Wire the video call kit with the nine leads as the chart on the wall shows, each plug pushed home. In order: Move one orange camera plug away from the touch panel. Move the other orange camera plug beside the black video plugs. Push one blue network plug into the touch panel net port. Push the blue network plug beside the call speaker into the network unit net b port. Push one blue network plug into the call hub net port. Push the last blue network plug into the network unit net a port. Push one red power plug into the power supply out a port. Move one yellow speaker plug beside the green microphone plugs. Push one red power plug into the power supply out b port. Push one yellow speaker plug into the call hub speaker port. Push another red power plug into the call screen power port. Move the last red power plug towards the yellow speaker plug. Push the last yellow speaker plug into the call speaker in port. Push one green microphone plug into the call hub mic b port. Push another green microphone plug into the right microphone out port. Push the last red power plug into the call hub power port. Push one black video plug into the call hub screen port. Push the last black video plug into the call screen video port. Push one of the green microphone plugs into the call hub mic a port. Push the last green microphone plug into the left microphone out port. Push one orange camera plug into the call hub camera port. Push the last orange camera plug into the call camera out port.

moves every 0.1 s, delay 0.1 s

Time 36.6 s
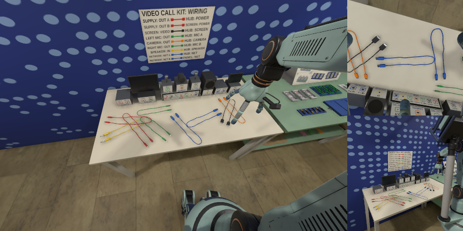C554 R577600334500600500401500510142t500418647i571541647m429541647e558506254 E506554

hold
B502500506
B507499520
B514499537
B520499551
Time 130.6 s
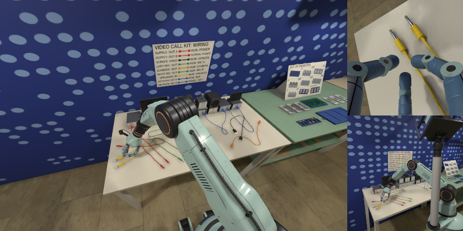C544 R430663337448576461549564560020t500482647i516509646m484509647e503557311 E486544

R503501489487513501500
R501501497496504500500
hold
hold
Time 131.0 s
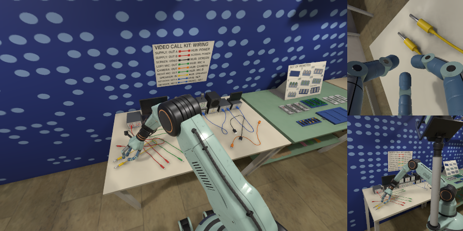C544 R431664333441570459557572540020t500482647i516509646m484509647e505557312 E486544

R490506496
R481512494
R481517495
R487518496
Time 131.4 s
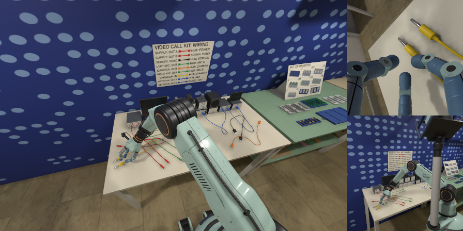C544 R426667331442570458557572540020t500482647i516509646m484509647e503559312 E486544

R494518498500501501500
R498516499
R500513500
R500509500
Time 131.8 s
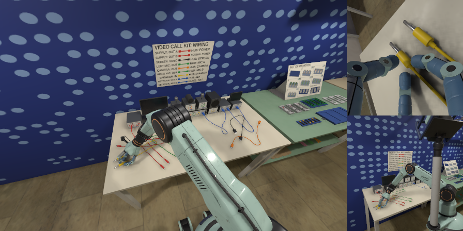C544 R423675330441569459557572540020t500482647i516509646m484509647e499566313 E486544

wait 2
Ri500502501
Rm499503501
Rt500506500i492497500m508497500
Ri485493492m515493492
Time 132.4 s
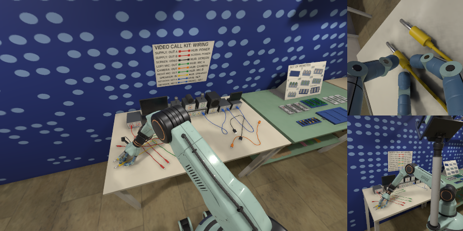C544 R423676330441569459556572540018t500482647i515507646m485507646e499567314 E486544

hold
Rt500502500i490495492
R500500500t500504499i491498494m508498495
Rt500506499i491499495m508499496
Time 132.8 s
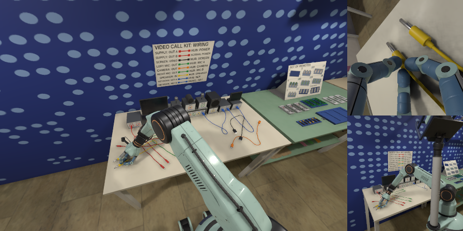C544 R423676330441569459557572540006t500486647i509503643m491503643e499567314 E486544

Rt500507498
Rt500508497i492498496m508498496
Rm506499497
Rt500505496
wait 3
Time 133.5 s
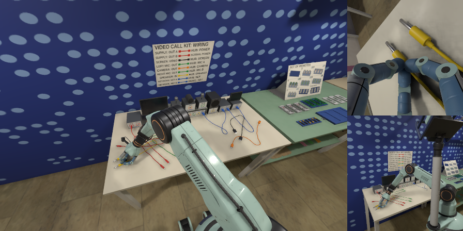C544 R423676330441569459557572540001t500491645i507503643m492503643e499567313 E486544

R500495500
R500488500
R500479500t500496502
R500473500t500494504
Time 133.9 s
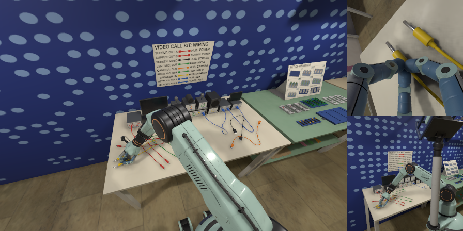C544 R423673330441569459557572540001t500491645i507504643m492503643e499565313 E486544

R500482500t500492505
hold
Rt500501500
Rt500504498
